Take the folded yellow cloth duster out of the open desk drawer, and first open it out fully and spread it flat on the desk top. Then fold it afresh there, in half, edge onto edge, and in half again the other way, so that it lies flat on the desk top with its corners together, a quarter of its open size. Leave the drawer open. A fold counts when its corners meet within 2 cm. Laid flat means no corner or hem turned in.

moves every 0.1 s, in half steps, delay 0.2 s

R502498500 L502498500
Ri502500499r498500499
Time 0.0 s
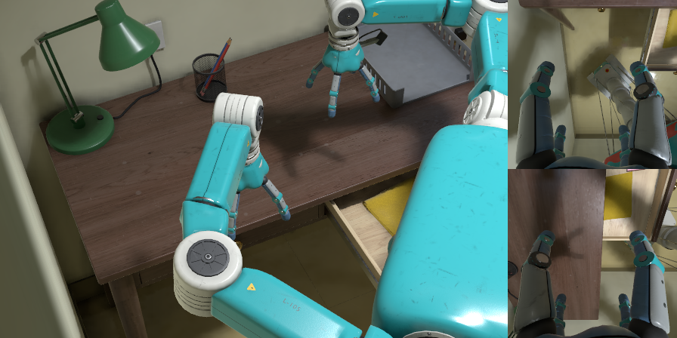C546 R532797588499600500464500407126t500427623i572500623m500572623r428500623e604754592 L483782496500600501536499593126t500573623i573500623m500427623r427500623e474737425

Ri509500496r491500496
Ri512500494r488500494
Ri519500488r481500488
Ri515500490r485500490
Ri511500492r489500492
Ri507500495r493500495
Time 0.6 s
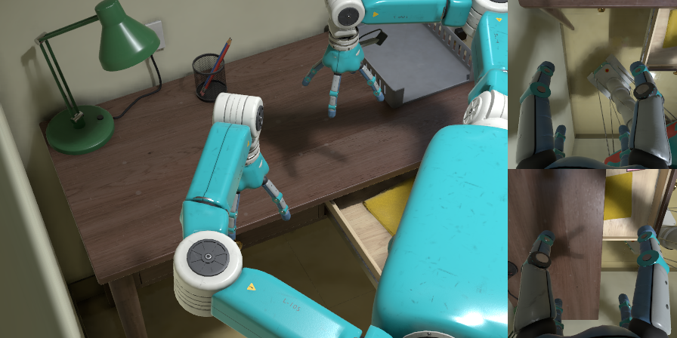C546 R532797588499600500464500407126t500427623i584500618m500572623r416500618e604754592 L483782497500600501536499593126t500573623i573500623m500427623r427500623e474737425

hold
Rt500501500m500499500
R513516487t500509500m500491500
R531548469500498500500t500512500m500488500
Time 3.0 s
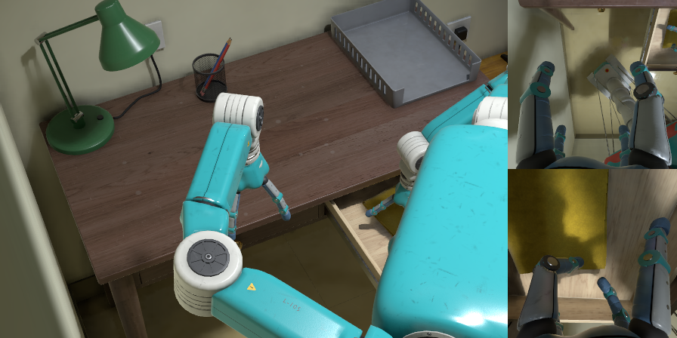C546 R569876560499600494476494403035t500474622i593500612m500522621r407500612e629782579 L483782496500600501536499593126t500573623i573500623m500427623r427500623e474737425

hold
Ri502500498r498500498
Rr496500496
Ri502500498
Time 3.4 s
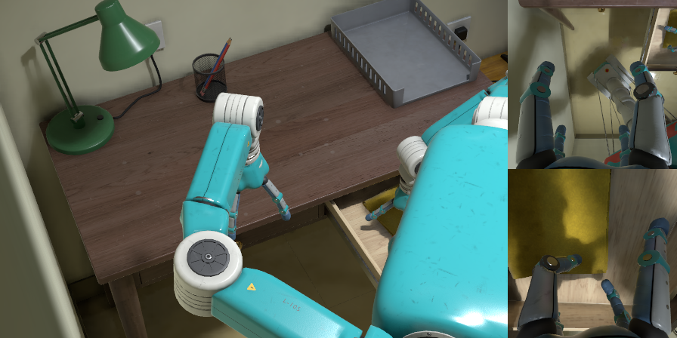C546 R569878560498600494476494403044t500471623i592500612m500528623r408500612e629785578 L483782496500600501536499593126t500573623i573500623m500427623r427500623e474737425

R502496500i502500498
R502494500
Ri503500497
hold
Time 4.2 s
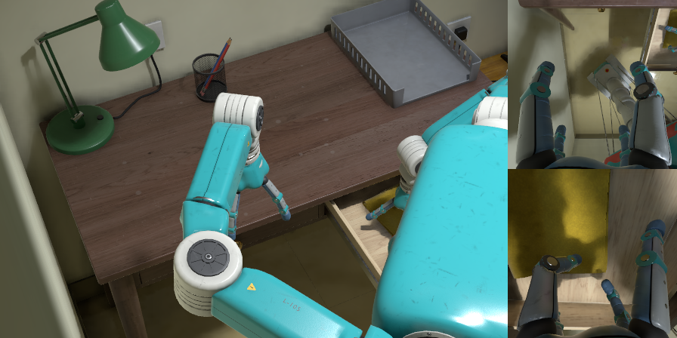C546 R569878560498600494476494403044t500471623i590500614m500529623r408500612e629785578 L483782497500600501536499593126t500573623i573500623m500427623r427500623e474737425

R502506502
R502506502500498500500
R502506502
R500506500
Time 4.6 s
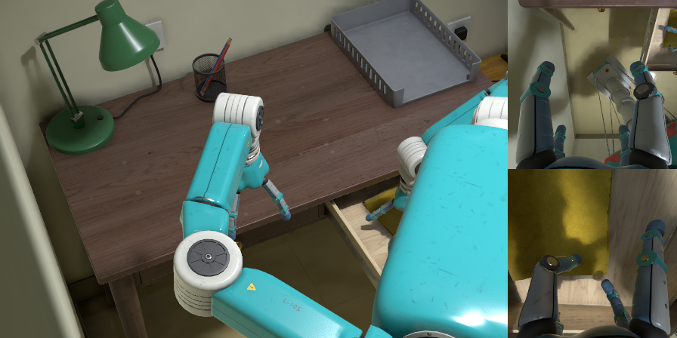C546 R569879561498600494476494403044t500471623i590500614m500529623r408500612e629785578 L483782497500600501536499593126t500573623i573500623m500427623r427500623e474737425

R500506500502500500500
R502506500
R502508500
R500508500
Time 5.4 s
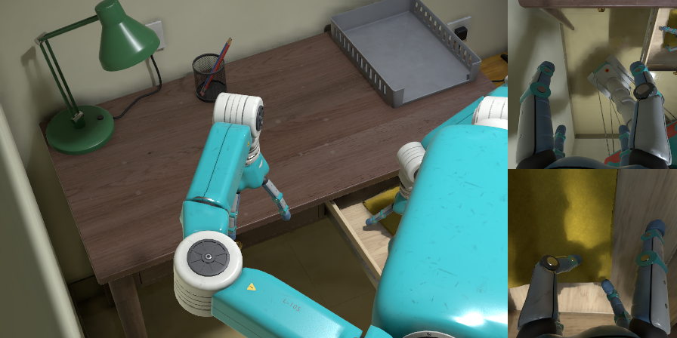C546 R569883561499600495476495403044t500471623i590500614m500529623r408500612e629788577 L483782496500600501536499593126t500573623i573500623m500427623r427500623e474737425

R502506500
R502506500
R502496500
hold
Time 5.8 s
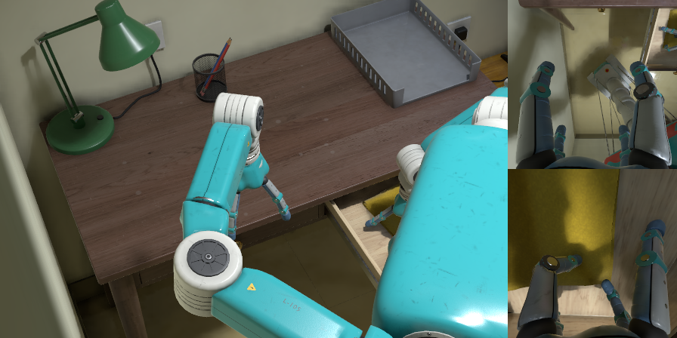C546 R569884561499600495476495403044t500471623i590500614m500529623r408500612e629790576 L483782496500600501536499593126t500573623i573500623m500427623r427500623e474737425

hold
hold
R500498500
hold
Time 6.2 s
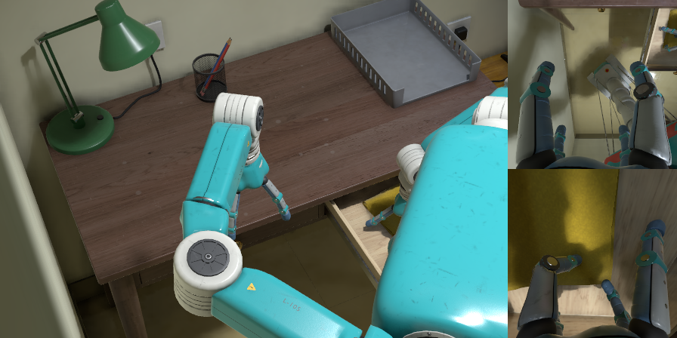C546 R569884561499600495476495403044t500471623i590500614m500529623r408500612e629789576 L483782497500600501536499593126t500573623i573500623m500427623r427500623e474737425

Rt500504500i506500494m500496500
hold
R502498502t500504500m500496500
R502498504498500500500t500505500m500496500
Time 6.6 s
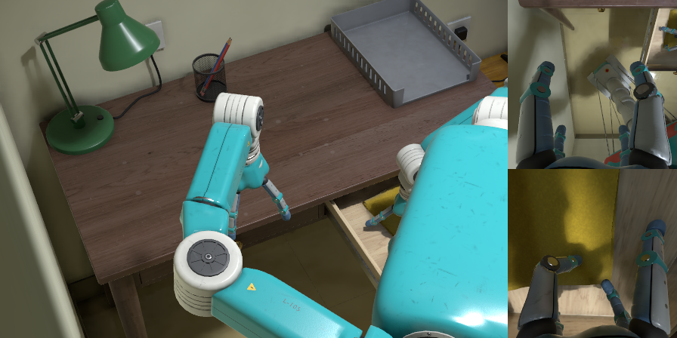C546 R569884561499600495476495403041t500473623i591500613m500527623r408500612e629789576 L483782496500600501536499593126t500573623i573500623m500427623r427500623e474737425

R502498504m500496500
R503498506498500500500t500505500m500496500
R503498506t500505500m500495500
R503498506498500500500t500505500
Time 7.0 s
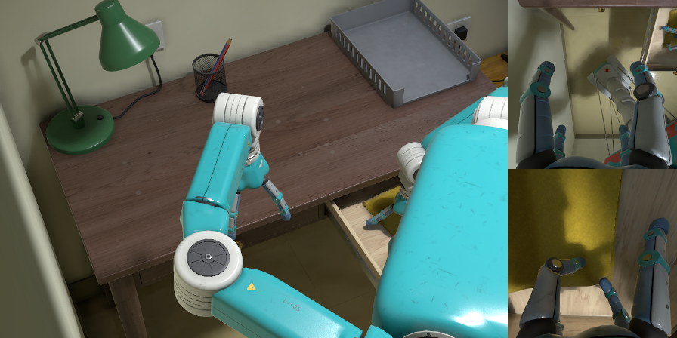C546 R570884562499600494476494403032t500477623i592500612m500523623r408500612e629789577 L483782496500600501536499593126t500573623i573500623m500427623r427500623e474737425

R503498506496500502500t500505500m500495500
R503500506t500505500m500495500
R503500506496500500500t500505500m500495500
R503498506496500500500t500505500m500495500
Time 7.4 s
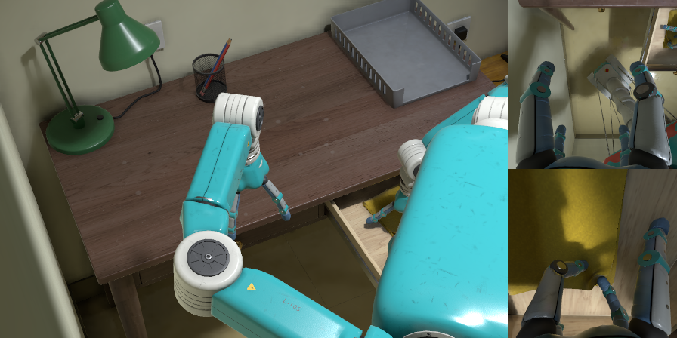C546 R570884563498600492477492403022t500483623i592500612m500519623r408500612e629788577 L483782496500600501536499593126t500573623i573500623m500427623r427500623e474737425

R501498506496500500500t500505500m500495500
R503498506494500503500t500505500m500495500
R503498506492500503500t500505500m500495500
R503500508492500501500t500505500m500494500
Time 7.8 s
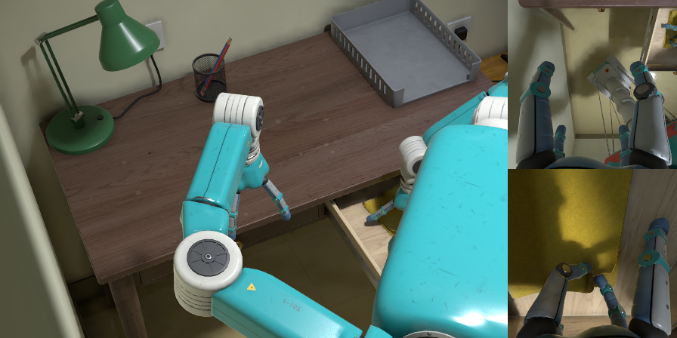C546 R570884565497599489477489403010t500489623i592500612m500513623r408500612e629787578 L483782496500600501536499593126t500573623i573500623m500427623r427500623e474737425

R503500508490500501500t500505500m500494500
R503498506490500503500t500505500m500494500
R502498504492500503500t500505500m500492501
Rt500506499m500490500
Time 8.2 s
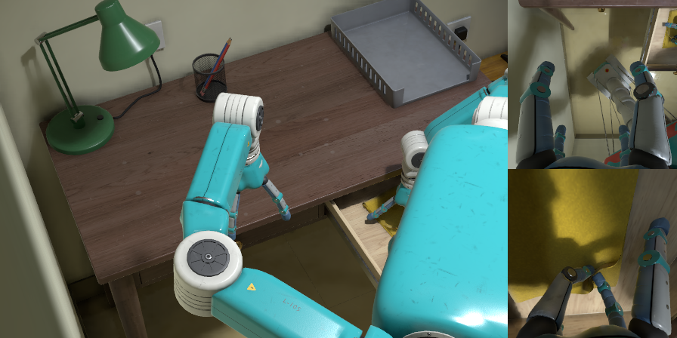C546 R571884566496598483477482404001t500495624i592500612m500509625r408500612e629785578 L483782496500600501536499593126t500573623i573500623m500427623r427500623e474737425

Rt500506497m500489495
Rt500510495i502500498m500482491r498500498
Rt500514492i499500501m500477487r501500501
Ri496500503r504500503
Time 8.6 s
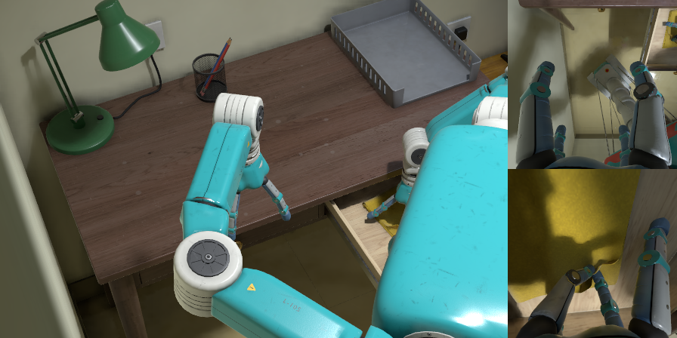C546 R571884567495598480477480405000t500496625i592500612m500509628r408500612e629784579 L483782496500600501536499593126t500573623i573500623m500427623r427500623e474737425

Ri496500503r505500503
Ri496500503r504500503
Ri495500503r506500504
R500498500r506500504
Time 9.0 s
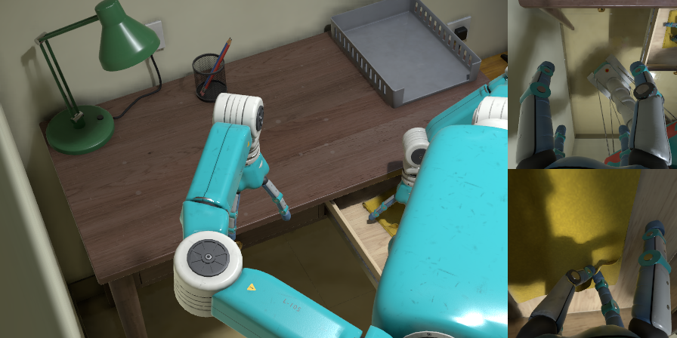C546 R571884567495598480477480405000t500496625i588500615m500508628r413500616e629784579 L483782496500600501536499593126t500573623i573500623m500427623r427500623e474737425

R500488500r504500502
R500478498i496500502r502500501
R502470498i495500503r502500501
R502462500i495500503r504500502
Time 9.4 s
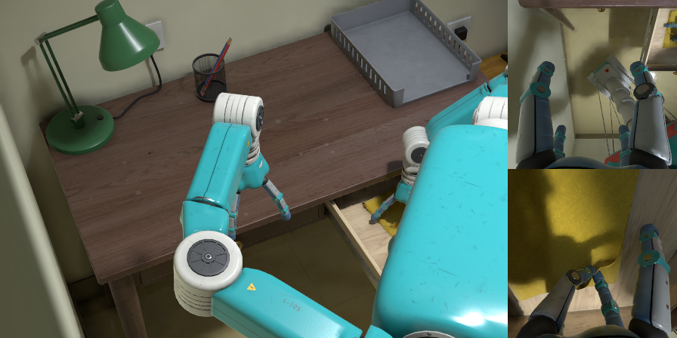C546 R571882567495598480477480405000t500496625i583500618m500509628r418500619e629783579 L483782497500600501536499593126t500573623i573500623m500427623r427500623e474737425

R500450500i496500502
R494436501502498500500i498500501
R488424501504496500500r502500501
R482418500508496499500i499500500r502500501
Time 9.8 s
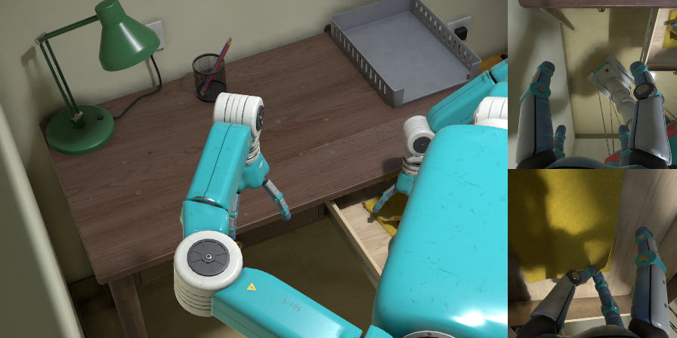C546 R570873567495598481477480405000t500497625i578500621m500509628r421500621e630777581 L483782497500600501536499593126t500573623i573500623m500427623r427500623e474737425

R476416498510494499500r502500501
R472416499510492497500i499500500
R472418501510492497500i498500501
R472418501512494499500r501500500e473438511
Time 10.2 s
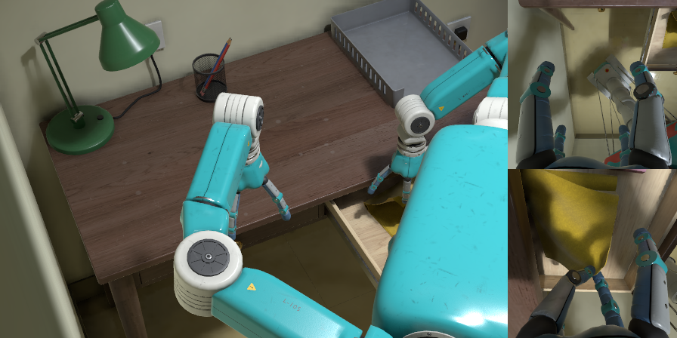C546 R566856567497599487481486403000t500497625i577500621m500509628r423500621e627763585 L483782496500600501536499593126t500573623i573500623m500427623r427500623e474737425

R470418499512494499500
R468418497510492497500r501500500
R466420497508488497500
R462422498508486499500
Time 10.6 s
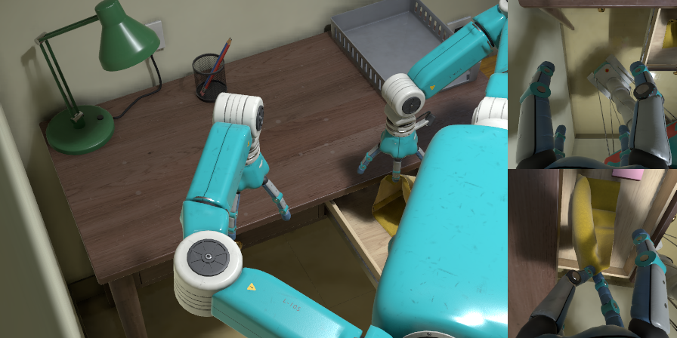C546 R560840567498600495485494401000t500497625i575500622m500509628r424500622e622750587 L483782496500600501536499593126t500573623i573500623m500427623r427500623e474737425

R455426496504482500500
R453428497500480500500
R449430495500478500500
R445432493500476500500
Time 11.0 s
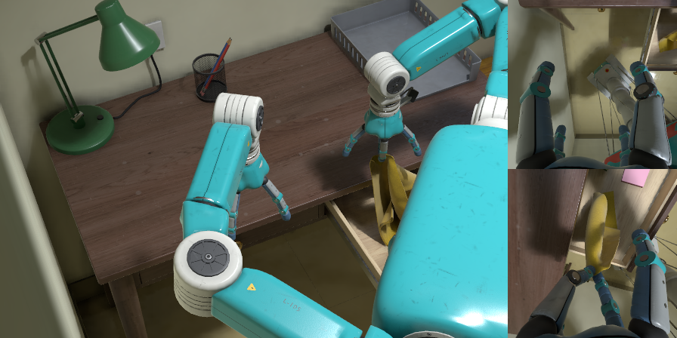C546 R552823566500600500496500400000t500497625i575500622m500509628r425500622e617747588 L483782496500600501536499593126t500573623i573500623m500427623r427500623e474737425

R445434493498476500500
R445436493500474500500
R445436489502474502500
R444436487502474504500e430512507
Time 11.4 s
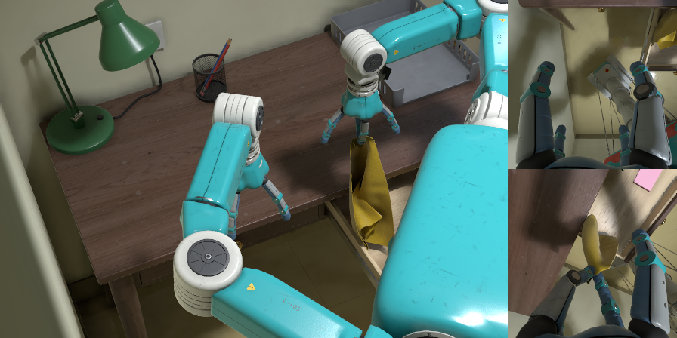C546 R538807565500600500516500401000t500497625i575500622m500509628r425500622e608754591 L483782497500600501536499593126t500573623i573500623m500427623r427500623e474737425

R444436485502474504500e432490505
R444436483503474506500e434470501
R444438481503472508500e438464498
R444442480503472508500e439466496 Le500502500
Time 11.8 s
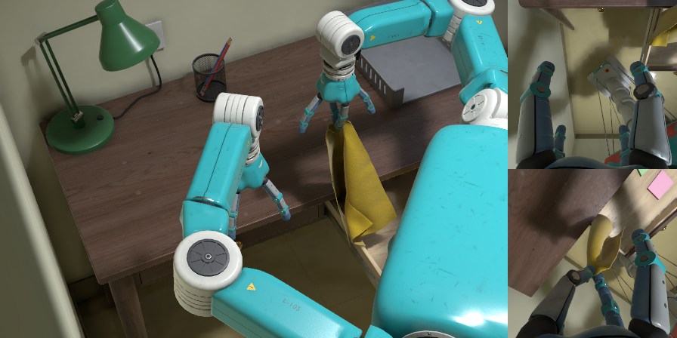C546 R527795563498600501533502406000t500497625i575500622m500509628r425500622e592757593 L483782497500600501536499593126t500573623i573500623m500427623r427500623e474737425

R441452474503474506500e437470490
R437464468503478506500e432468487
R432482463502484504500e424480482
R430496459502488502500e421488478
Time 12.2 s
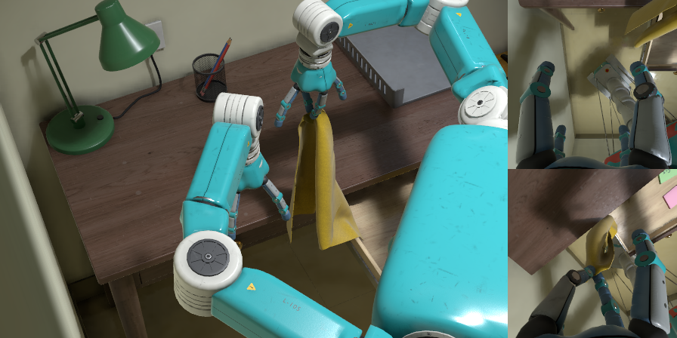C546 R513782557493600503554506416000t500497624i575500622m500509628r425500622e578749592 L483782497500600501536499593126t500573623i573500623m500427623r427500623e474737425

R427506457500490500500e425494475
R438508462500492500500
R468504477
R493498493500498502500
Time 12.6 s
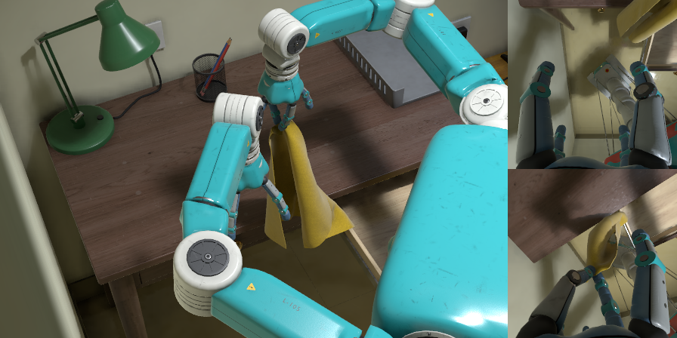C546 R499782549492600503561507421000t500497624i575500622m500509628r425500622e562746587 L483782497500600501536499593126t500573623i573500623m500427623r427500623e474737425

hold
hold
hold
hold
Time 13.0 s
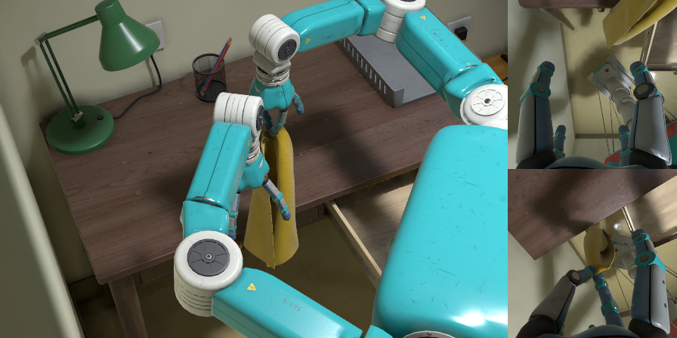C546 R494783547492600503562507422000t500497624i575500622m500509628r425500622e557746585 L483782497500600501536499593126t500573623i573500623m500427623r427500623e474737425

hold
hold
hold
hold
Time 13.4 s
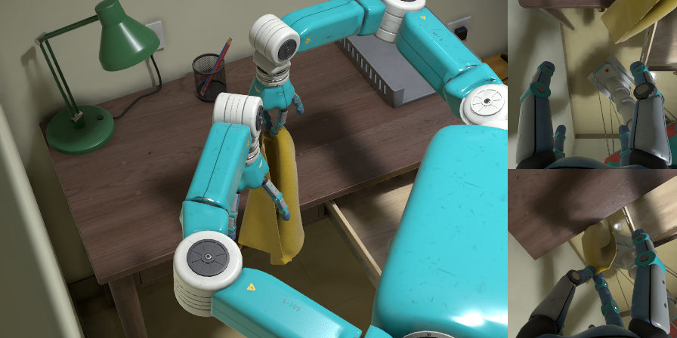C546 R494783547492600503562507422000t500497624i575500622m500509628r425500622e557747585 L483782497500600501536499593126t500573623i573500623m500427623r427500623e474737425

hold
hold
hold
hold
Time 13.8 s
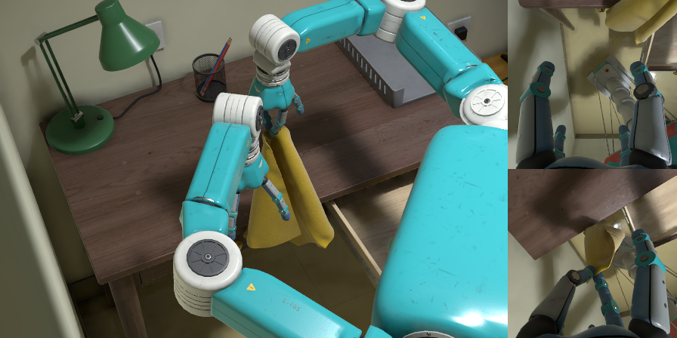C546 R494783547492600503562507422000t500497624i575500622m500509628r425500622e557747585 L483782497500600501536499593126t500573623i573500623m500427623r427500623e474737425

hold
hold
R502502500 L502502500
R502512500e498518500 L502512500e500512500
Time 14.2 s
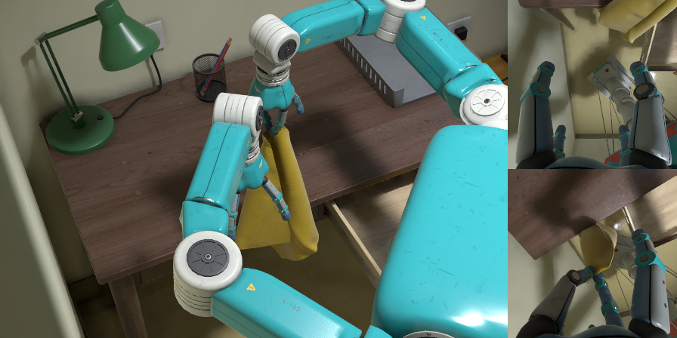C546 R494783547492600503562507422000t500497624i575500622m500509628r425500622e557747585 L483782497500600501536499593126t500573623i573500623m500427623r427500623e474737425

R502526500e496534500 L502526500e498526498
R500536498e496540500 L502536498e496534498
R500538498e498538500 L502538498e498532500
R502542500e498544502 L502542498e496542498
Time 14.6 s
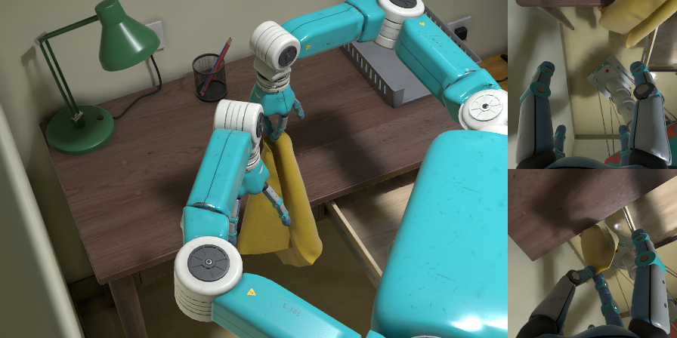C546 R494787547492600503563507422000t500497624i575500622m500509628r425500622e557750585 L483786497500600501536499593126t500573623i573500623m500427623r427500623e474740425

R502538502e498544502 L502538500e496542500
R502534500e498540502 L500532500e498536500
R502536498e496542500 L500536500e498538500
R502540498e496546502 L502540500e496542500
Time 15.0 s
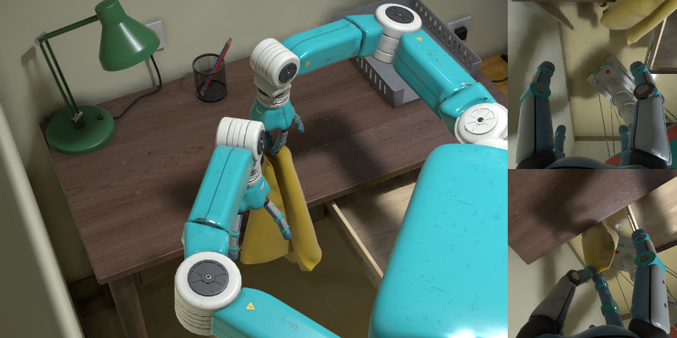C546 R494797547492600503562507422000t500497624i575500622m500509628r425500622e556760585 L483796497500600501536499593126t500573623i573500623m500427623r427500623e473749425

R502540500e496546502 L502540500e496544500
R502542500e496548502 L502542500e494546501
R502538500500500498500e496544502 L502538498e494542501
R502534498e496538502 L502534498e496538500
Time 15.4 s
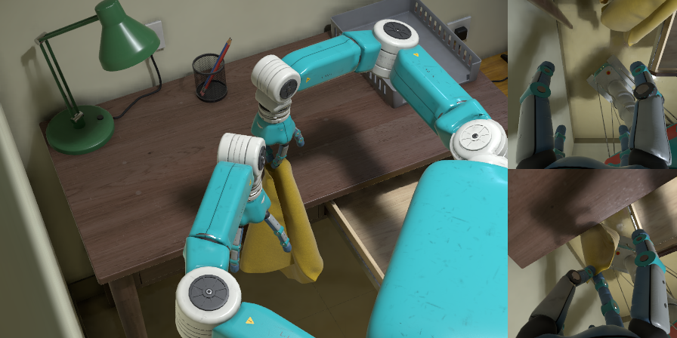C546 R494806547492600503562507422000t500497624i575500622m500509628r425500622e556770586 L483805497500600501536499593126t500573623i573500623m500427623r427500623e472758425

R502536498e496542502 L502536500e496538502
R502542500e496550504 L502542500e494546503
R502540500e496550504 L502540500e494546501
R502540500e496550504 L502542500e492546501
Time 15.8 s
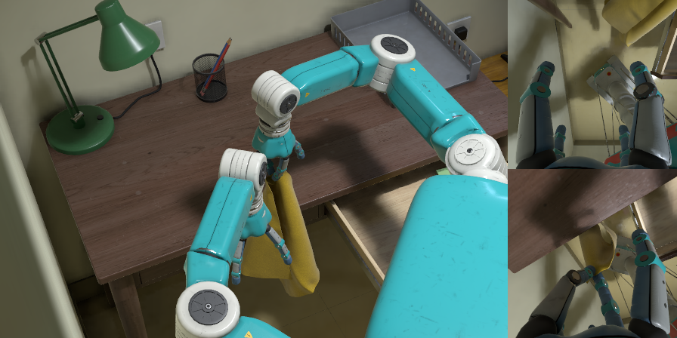C546 R494816546493600503563507422000t500497624i575500622m500509628r425500622e555779586 L483814497500600501536499593126t500573623i573500623m500427623r427500623e471766425

R502538500e496548504 L502540498e492544503
R502532500e496544504 L502530498e492540503
R502518498500500502500e496532502 L502518500e496528502
Re496518500
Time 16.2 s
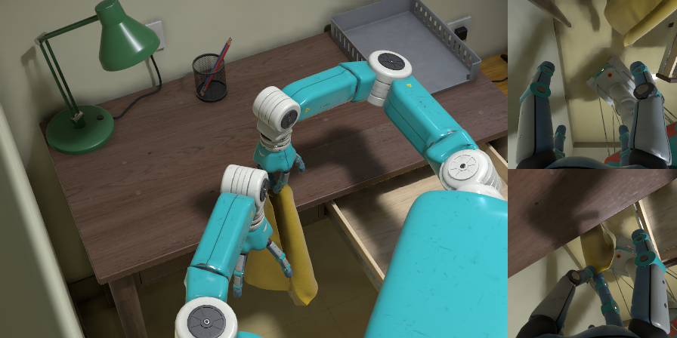C546 R494825547493600503563507422000t500497624i575500622m500509628r425500622e554790587 L483824496500600500536500593126t500573623i573500623m500427623r427500623e469777426

hold
hold
hold
hold
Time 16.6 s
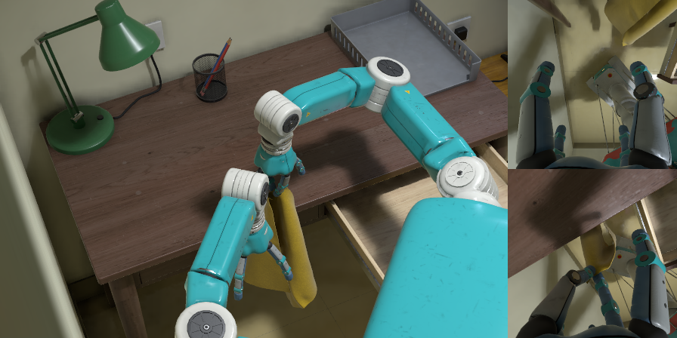C546 R494826547492600503562507422000t500497624i575500622m500509628r425500622e554794587 L483825497500600501536499593126t500573623i573500623m500427623r427500623e469780426

hold
hold
hold
hold
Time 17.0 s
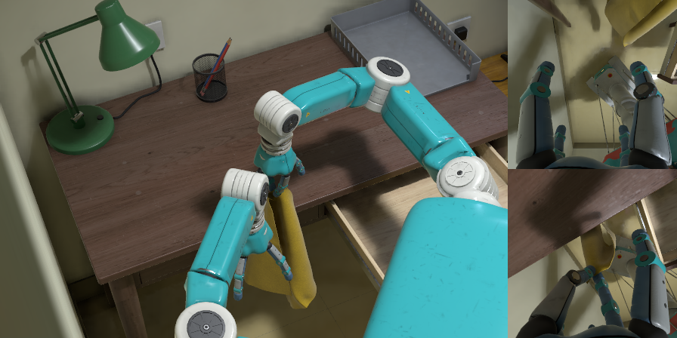C546 R494827547492600503562507422000t500497624i575500622m500509628r425500622e554794587 L483825497500600501536499593126t500573623i573500623m500427623r427500623e469780426

hold
hold
hold
hold
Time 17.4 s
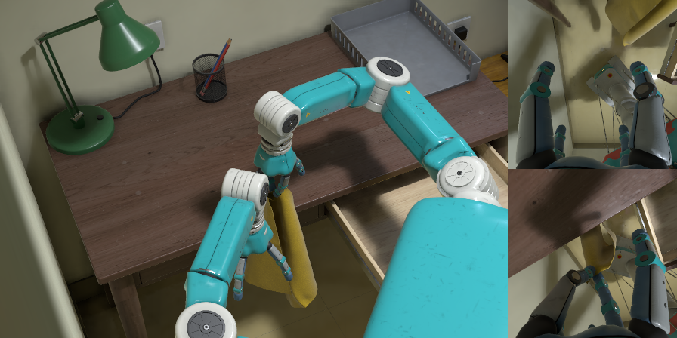C546 R494827547492600503562507422000t500497624i575500622m500509628r425500622e554794587 L483826497500600501536499593126t500573623i573500623m500427623r427500623e469780426

hold
R501516528502500500500e521488508
R502532556e538488514
R503538568504502500500
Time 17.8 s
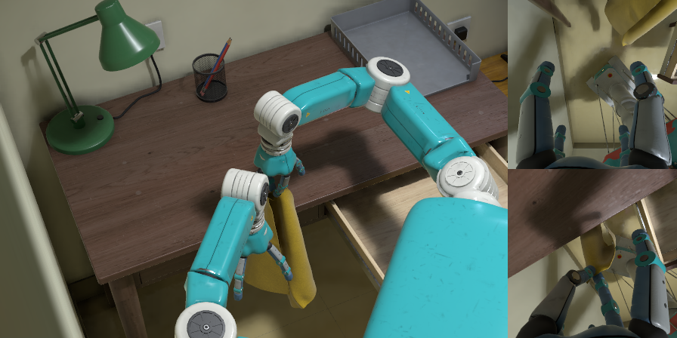C546 R494827547492600503563507422000t500497624i575500622m500509628r425500622e553794587 L483826497500600501536499593126t500573623i573500623m500427623r427500623e469780426

R501538568504500498500
R497536569504500498500
R495532569
R491530569504500502500
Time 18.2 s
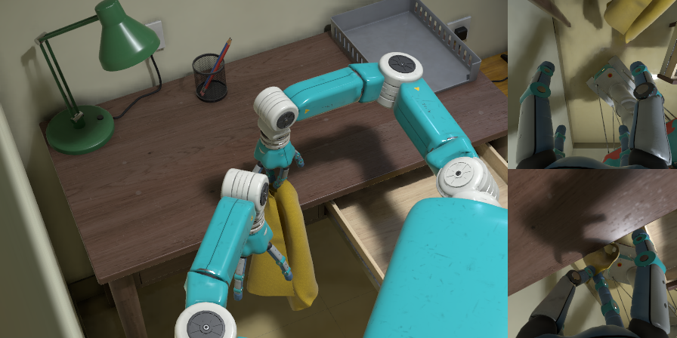C546 R494836562494600505562508422000t500497624i575500622m500509628r425500622e561794590 L483826497500600501536499593126t500573623i573500623m500427623r427500623e469780426

R487526570508500503500
R483522570509500505500
R481520570509500507500
R479518570509500507500
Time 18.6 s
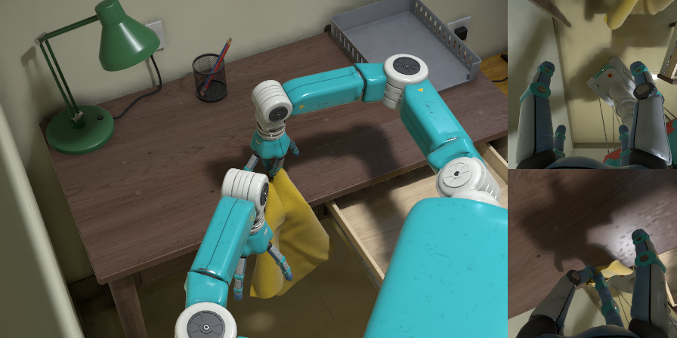C546 R491843578492599509562512423000t500497624i575500622m500509628r425500622e565797591 L483826497500600501536499593126t500573623i573500623m500427623r427500623e469780426

R475516571507500505500
R473516569509500505500
R473514569511500507500
R473512567515500513500
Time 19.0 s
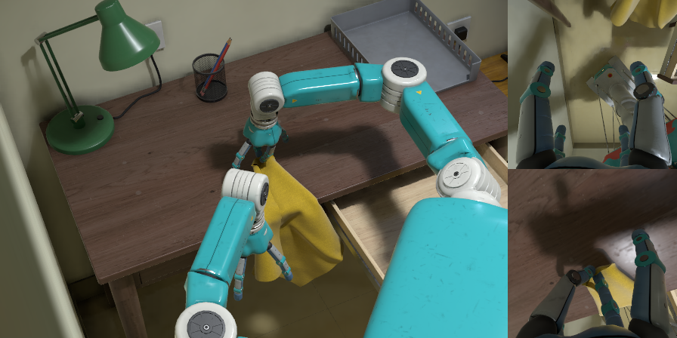C546 R485847594488598514561519423000t500497624i575500622m500509628r425500622e564799591 L483826497500600501536499593126t500573623i573500623m500427623r427500623e469780426

R471510569520500516500
R469508569520500516500
R469506567518500514500
R469508567518500514500
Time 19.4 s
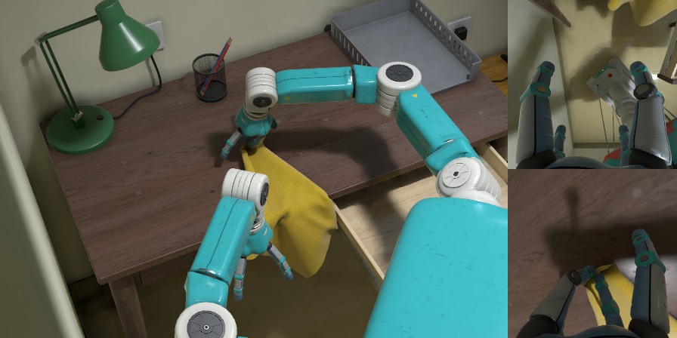C546 R478850609479594526559533426000t500497624i575500622m500509628r425500622e562801591 L483826497500600501536499593126t500573623i573500623m500427623r427500623e469780426

R471508569520500516500
R481506570522502516500
R495506573520506516500
R519504568511516509500
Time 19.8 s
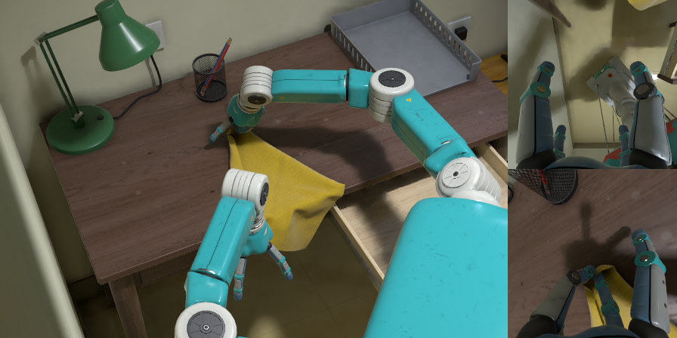C546 R471853625470587538554549432000t500497624i575500622m500509628r425500622e559804589 L483826497500600501536499593126t500573623i573500623m500427623r427500623e469780426

R538502560502524502500
R555498551500526500500
R566498542498526498500
R570498537498526498500
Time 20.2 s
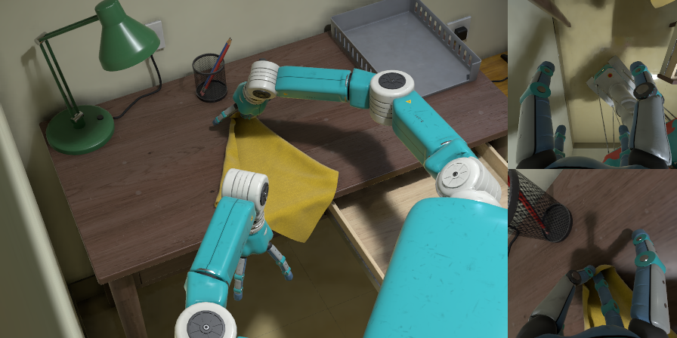C546 R476854640471583548543556429000t500497624i575500622m500509628r425500622e559805589 L483826497500600501536499593126t500573623i573500623m500427623r427500623e469780426

R570498535498526498500
R572498533500528498500
R571496531502530500500
R569498529506532501500
